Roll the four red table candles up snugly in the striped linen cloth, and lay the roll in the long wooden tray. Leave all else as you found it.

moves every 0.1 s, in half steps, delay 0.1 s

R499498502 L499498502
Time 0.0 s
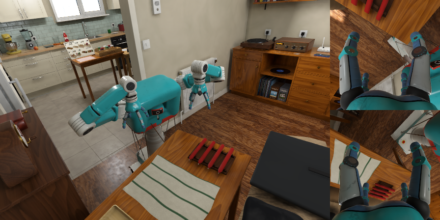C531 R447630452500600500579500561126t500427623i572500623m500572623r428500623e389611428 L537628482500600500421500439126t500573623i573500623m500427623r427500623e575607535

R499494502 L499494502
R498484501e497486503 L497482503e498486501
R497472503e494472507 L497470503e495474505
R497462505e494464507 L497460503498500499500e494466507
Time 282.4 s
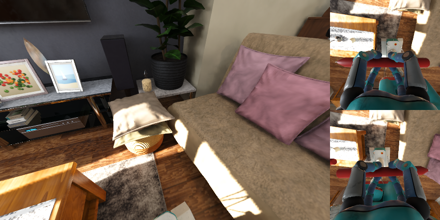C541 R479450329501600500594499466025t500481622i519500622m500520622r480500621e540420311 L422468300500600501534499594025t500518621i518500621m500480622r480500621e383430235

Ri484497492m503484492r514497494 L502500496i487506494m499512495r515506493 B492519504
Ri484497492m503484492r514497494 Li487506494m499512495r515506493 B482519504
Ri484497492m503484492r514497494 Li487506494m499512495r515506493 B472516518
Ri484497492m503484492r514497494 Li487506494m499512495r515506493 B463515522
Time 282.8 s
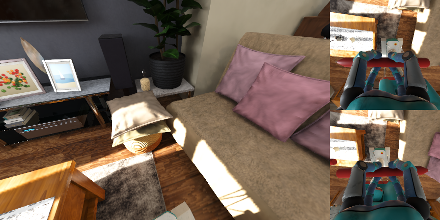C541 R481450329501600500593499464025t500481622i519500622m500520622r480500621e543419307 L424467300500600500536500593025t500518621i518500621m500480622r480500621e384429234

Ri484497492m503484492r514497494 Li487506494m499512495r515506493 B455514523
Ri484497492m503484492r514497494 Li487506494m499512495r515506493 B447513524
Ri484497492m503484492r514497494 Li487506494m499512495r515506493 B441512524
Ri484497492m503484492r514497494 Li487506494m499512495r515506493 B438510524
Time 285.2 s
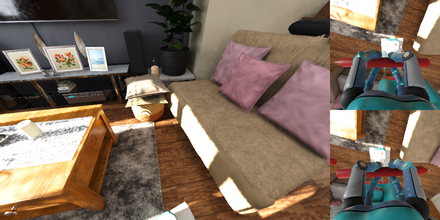C540 R477451327500600500594500467025t500481622i519500622m500520622r480500621e538420309 L421468296500600501532499595025t500518621i518500621m500480622r480500622e382431231

Ri484497492m503484492r514497494 L510498508i488506495m499512495r515506493 B444502599
Ri484497492m503484492r514497494 Li488506495m499512495r515506493 B438497610
Ri484497492m503484492r514497494 Li488506495m499512495r515506493 B436492597
Ri484497492m503484492r514497494 Li488507494m499512495r515506493 B434489580
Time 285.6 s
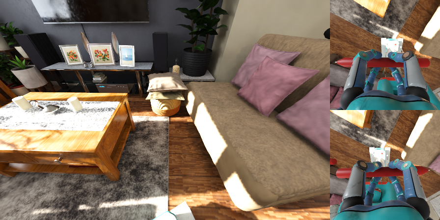C539 R480450333500600500594500467025t500481622i519500622m500520622r480500621e540421316 L423467304500600501533499594025t500518621i518500621m500480622r480500622e387430236

Ri484497492m503484492r514497494 Li488507494m499512495r515506493 B432494572
Ri484497492m503484492r514497494 Li488507494m499512495r515506493 B430496578
Ri484497492m503484492r514497494 L505490485i488506495m499512495r515506493 B429497586
Ri484497492m503484492r514497494 Li488506495m499512495r515507493 B428498594
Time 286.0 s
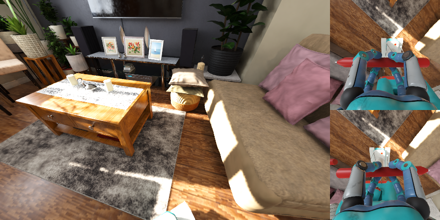C541 R483451322500600501595500469025t500481622i519500622m500520622r480500621e550421309 L428469291500600501531499595025t500518621i518500621m500480622r480500622e391430230

Ri484498492m503484492r514497494 Li488506495m499512495r515507493 B428494598
Ri484498492m503484492r514497494 Li488506494m499512495r515507493 B427493595
Ri484498492m503484492r513497494 Li488506494m499512495r515507493 B426497590
Ri484498492m503484492r513497494 Li488506494m499512495r515507493 B426498596
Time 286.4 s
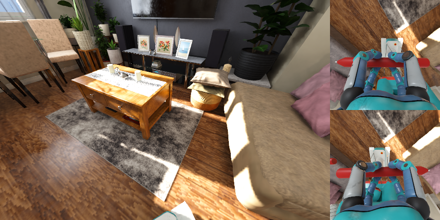C541 R482445325501600500595499468025t500481622i519500622m500520622r480500621e549415310 L427463295500600500531499595025t500518621i518500621m500480622r480500622e392424232

Ri484498492m503484492r514497494 L492502503i488506495m499512495r515507493 B428498603
Ri484498492m503484492r514498494 Li488506495m499512495r515507493 B429497604
Ri484498492m503484492r513498494 Li488506495m499512495r515507493 B430499599
Ri484498492m503484492r513498494 Li488506494m499512495r515507493 B432501596
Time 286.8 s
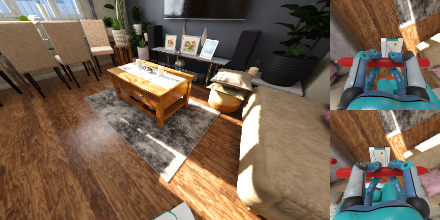C541 R477449330501600500595499468025t500481622i519500622m500520622r480500621e544418314 L422467299500600500531499595024t500518621i518500621m500480622r480500622e387428237

Ri484498492m503484492r513498494 Li488506494m499512495r515507493 B434502597
Ri484498492m503484492r513498494 Li488506494m499512495r515507493 B437502597
Ri484498492m503484492r513498494 Li488506495m499512495r515507493 B440504591
Ri484498492m503484492r513498494 Li488506495m499512495r515507493 B444506585
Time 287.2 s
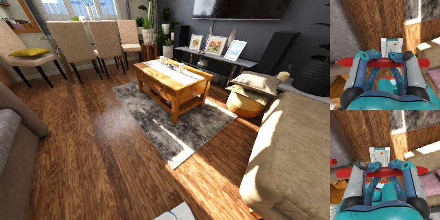C540 R479456328501600500595499467025t500481622i519500622m500520622r480500621e546426311 L423474297500600501532499595024t500518621i518500621m500480622r480500622e388435236

Ri484498492m503484492r513498494 L500498502i488506495m499512495r515507493 B449507581
Ri484498492m503484492r513498494 Li488506495m499512495r515507493 B453508577
Ri484498492m503484492r513498494 Li488506495m499512495r515507493 B458509573
Ri484498492m503484492r513498494 L502496500i488506495m499512495r515507493 B464511567
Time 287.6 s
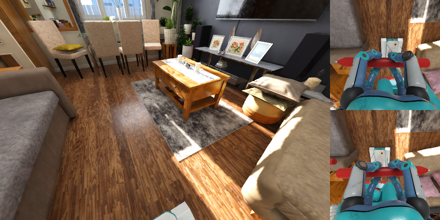C540 R481452329501600500595499468025t500481622i519500622m500520622r480500621e548421313 L425469298500600501532499595024t500518621i518500622m500480622r480500622e390430237

Ri484498492m503484492r513498494 Li488506495m499512495r515507493 B469512561
Ri484498492m503484492r513498494 Li488506494m499512495r515507493 B474513556
R502498500i484498492m503483492r513498494 Li488506494m499512495r515507493 B480514550
Ri484498492m503483492r513498494 L502496500t500488494i488506495m498512495r515507493 B487515544
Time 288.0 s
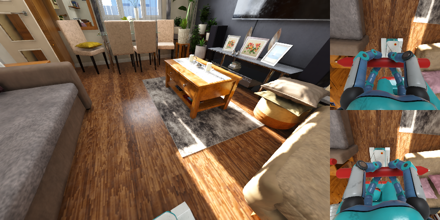C540 R483449327501600500594499466025t500481622i519500622m500520622r480500621e549419310 L426467298500600501534499594024t500518621i518500622m500480622r480500621e390428237

R502496500i484498492m503483491r513498494 Li488506495m498512495r515507493 B493515537
Ri484498492m503483491r513498494 Li488506495m498512495r515506493 B497516524
Ri484498492m503484491r513498494 Li488506494m498512494r515506493 B497517513
R506496498500502500500i484498492m503484492r513498494 L506496498500502500500i488506494m498512494r515506493 B495518508
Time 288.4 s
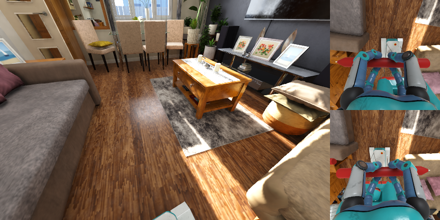C540 R483451334501600500594499467025t500481622i519500622m500520622r481500621e549421318 L426469304500600501533499595024t500517621i518500622m500480622r480500621e391430243

Ri484498492m503484492r513498494 Li488506494m498512495r515506493 B491518508
Ri484498492m503484492r513498494 Li488506495m498512495r515506493 B487517511
Ri484498492m503484492r513498494 Li489506495m498512495r515506493 B484516519
Ri484498492m503484492r513498494 L500496498i489506495m498512495r516506493 B480515522
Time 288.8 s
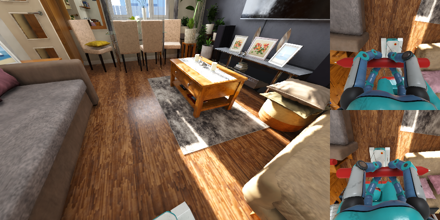C540 R484450332501600500594499465025t500481622i519500622m500520622r481500621e550420314 L427468303500600500535499594024t500517621i518500621m500480622r480500621e390429242

Ri484498492m503484492r513498494 Li489506495m498512495r516506493 B476514522
Ri484498492m503484492r513498494 L502496496t500497500i491500496m500510496r508500497 B473514523
R500496498i484498492m503484492r513498494 Lt500498501i492500497m500508497 B469513523
Ri484498492m503484492r513498494 Lm500508497r505500498 B465512523
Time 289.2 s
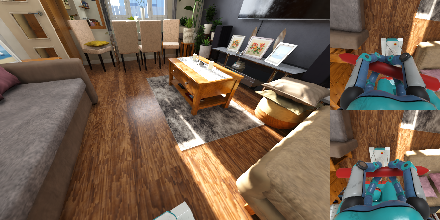C541 R481453334501600500594499465025t500481622i519500622m500520622r481500621e548423315 L425471305500600500534499594004t500507617i509500618m500490618r493500616e389432242

Ri484498492m503484492r513498494 Lt500496499i493500497r506500498 B461512523
Ri484498492m503484492r513498494 Lt500495498i492500496m500508496r507500497 B458511524
Ri484498492m503484492r513498494 Li491500496 B455510524
Ri484498492m503484492r513498494 Lt500495498m500509496r508500496 B452509524
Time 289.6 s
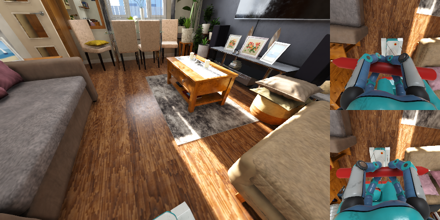C540 R479449328501600500594499465025t500481622i519500622m500520622r481500621e545418310 L423467299500600500535499594001t500507619i507500618m500492618r493500618e386428238

Ri484498492m503484492r513498494 Li491500495 B449508524
Ri484498492m503484492r513498494 Lt500494497i490500494m500510495r509500495 B446507524
Ri484498492m503484492r513498494 B443506524
Ri484498492m503484492r513498494 B440505524
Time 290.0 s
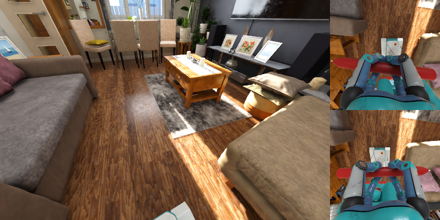C540 R483451328501600500594499465025t500481622i519500622m500520622r481500621e549420310 L427469299500600500535499594001t500507619i507500619m500493619r493500618e390430238

Ri484498492m503484492r513498494 Lt500494497 B438503524
Ri484498492m503484492r513498494 Lr509500495 B436502524
R502496496i484498492m503484492r513498494 B434502521
Ri484498492m503484492r513498494 Li491500495m500509495r508500496 B432501519
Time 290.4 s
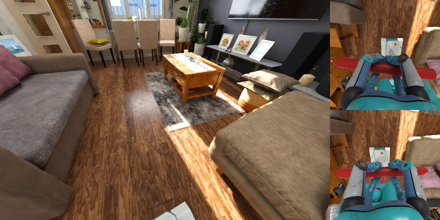C540 R484450332501600500594499466025t500481622i519500622m500520622r481500621e551420315 L428468302500600500534499594000t500507619i507500619m500493619r493500618e392429240

Ri484498492m503484492r513498494 Lt500495498i492500496m500508496 B430500518
R502498498i484498492m503484492r513498494 L502496498t500496498i493500496m500507496r506500497 B429500516
Ri484498492m503484492r513498494 L502496498t500496498i494500497m500506497r505500497 B428499515
Ri484498492m503484492r513498494 Lt500497499i496500498m500504498r503500499 B427499514
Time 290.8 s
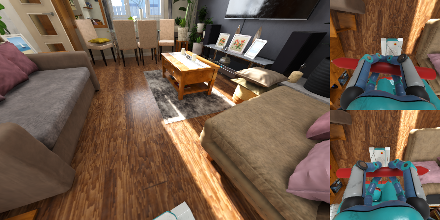C540 R489449325501600500594499465025t500481622i519500622m500520622r481500621e555419308 L432467297500600501535499594001t500507620i507500619m500493619r493500619e395428235

Ri484498492m503484492r513498494 Lt500499500i498500500m500502500r502500500 B426498512
Ri484498492m503484492r513498494 Li499500500m500501500r500500501 B426498511
Ri484498492m503484492r513498494 Lt500500501i500500501m500500501 B426498509
Ri484498492m503484492r513498494 Lt500500501i501500501m500499501r499500501 B425497508
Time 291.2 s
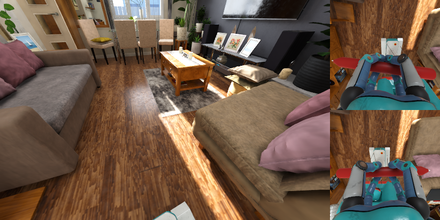C540 R484450331501600500594499466025t500481622i519500622m500520622r481500621e551419314 L428467301500600501534499594003t500508621i508500621m500492621r492500620e392428240

Ri484498492m503484492r513498494 Lt500500501m500499501r499500501 B425497507
Ri484498492m503484492r513498494 Lr498500501 B425498504
Ri484498492m503484492r513498494 B426498503
Ri484498492m503484492r513498494 Li501500500m500499500 B427498502
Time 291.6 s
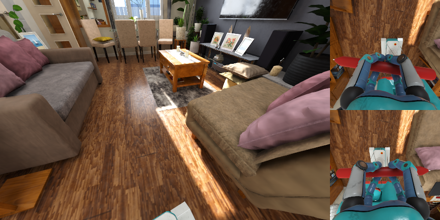C540 R490449329501600500594499466025t500481622i519500622m500520622r481500621e556418311 L434467299500600501534499594005t500509622i509500622m500490622r491500622e397428238

Ri484498492m503484492r513498494 Lt500503501i502500501m500498501r498500501 B428498501
Ri484498492m503484492r513498494 Li502500501 B429498500
Ri484498492m503484492r513498494 Lt500503500 B430498499
Ri484498492m503484492r513498494 Li501500500 B432499498
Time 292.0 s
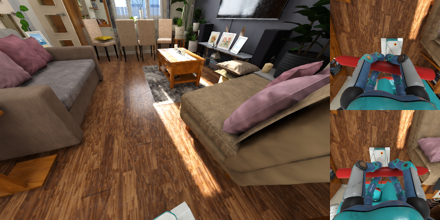C540 R484452337501600500594499466025t500481622i519500622m500520622r481500621e552422317 L427470307500600500533499594008t500510623i510500622m500489622r489500622e393431241

Ri484498492m503484492r513498494 B434499497
Ri484498492m503484492r513498494 B436499497
Ri484498492m503484492r513498494 B438499497
Ri484498492m503484492r513498494 B440499497
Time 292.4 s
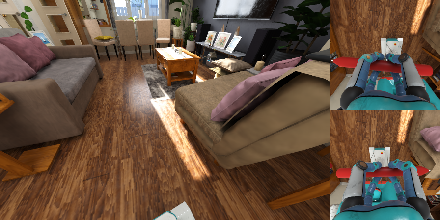C540 R483452333501600500594499465025t500481622i519500622m500520622r481500621e550422316 L427470304500600501535499594010t500512623i512500623m500488623r488500623e390431243

Ri484498492m503484492r513498494 B442500497
Ri484498492m503484492r513498494 B445500497
Ri484498492m503484492r513498494 B448500498
Ri484498492m503484492r513498494 B451500498
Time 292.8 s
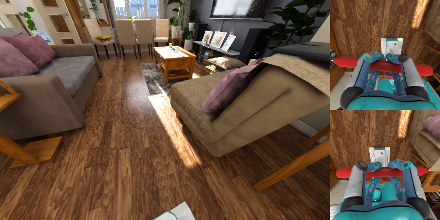C540 R483448331501600500594499465025t500481622i519500622m500520622r481500621e549417313 L426466302500600500535499594010t500512623i512500623m500488623r488500623e389427241

Ri484498492m503484492r513498494 B454500498
Ri484498492m503484492r513498494 B457500498
Ri484498492m503484492r513498494 B461500498
Ri484498492m503484492r513498494 B464500498
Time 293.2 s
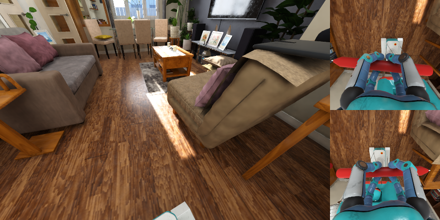C540 R483450329501600500594499465025t500481622i519500622m500520622r481500621e549419312 L426467300500600501535499594010t500512623i512500623m500488623r488500623e390429239

Ri484498492m503484492r513498494 B468500498
Ri484498492m503484492r513498494 B471500498
Ri484498492m503484492r513498494 B475500499
Ri484498492m503484492r513498494 B479500499
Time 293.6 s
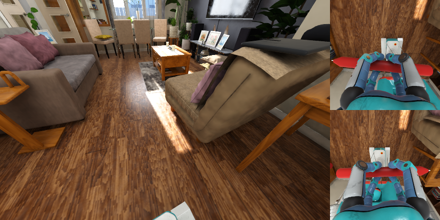C540 R483450331501600500594499466025t500481622i519500622m500520622r481500621e550419312 L427468302500600501534499594010t500512623i512500623m500488623r488500623e391429239

Ri484498492m503484492r513498494 B483500499
Ri484498492m503484492r513498494 B487500499
Ri484498492m503484493r513498495 B490500499
Ri484498492m503484493r513498495 B494500499
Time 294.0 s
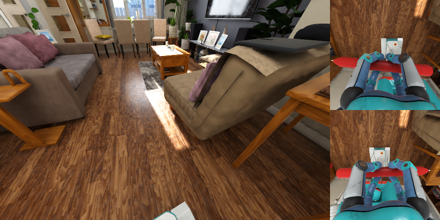C541 R482451330501600500594499465025t500481622i519500622m500520622r481500621e548420312 L425468301500600501535499594010t500512623i512500623m500488623r488500623e388429241

Ri484498492m503484492r513498494
Ri484498492m503484492r513498494
Ri484498492m503484492r513498494
Ri484498492m503484492r513498494
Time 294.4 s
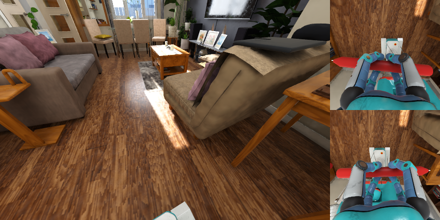C540 R481450333501600500594499466025t500481622i519500622m500520622r481500622e547419316 L425467303500600500534499594010t500512623i512500623m500488623r488500623e389428241

Ri484498492m503484492r513498494
Ri484498492m503484492r513498494
Ri484498492m503484492r513498494
Ri484498492m503484492r513498494
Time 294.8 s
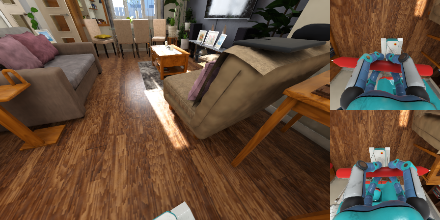C540 R481450332501600500594499466025t500481622i519500622m500520622r481500622e547419316 L425467303500600501534499594010t500512623i512500623m500488623r488500623e389428241

Ri484498492m503484492r513498494
Ri484498492m503484492r513498494
Ri484498492m503484492r513498494 E496499
Ri484498492m503484492r513498494 E477493
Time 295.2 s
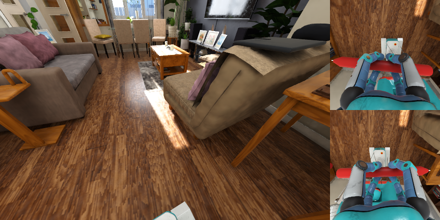C540 R481450333501600500594499466025t500481622i519500622m500520622r481500622e547419316 L425467303500600501534499594010t500512623i512500623m500488623r488500623e389428241

Ri484498492m503484492r513498494 E446485
Ri484498492m503484492r513498494 E417478
Ri484498492m503484492r513498494 E402474
Ri484498492m503484492r513498494 E409476
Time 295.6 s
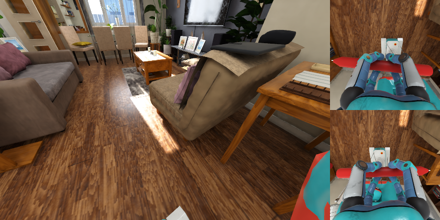C538 R471447327501600500598499478025t500481622i519500622m500520622r481500622e539416318 L419464290500600501521499598010t500512623i512500623m500488623r488500623e392425224

Ri484498492m503484492r513498494 E436483
Ri484498492m503484492r513498494
Ri484498492m503484492r513498494
Ri484498492m503484492r513498494
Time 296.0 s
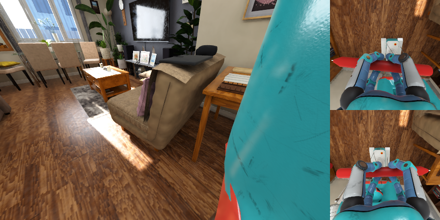C532 R437452311501600500599499514025t500481622i519500622m500520622r481500622e504421327 L401469259500600501486499599010t500512623i512500623m500488623r488500623e398430187

Ri484498492m503484492r513498494
Ri484498492m503484492r513498494
Ri484498492m503484492r513498494
Ri484498492m503484492r513498494
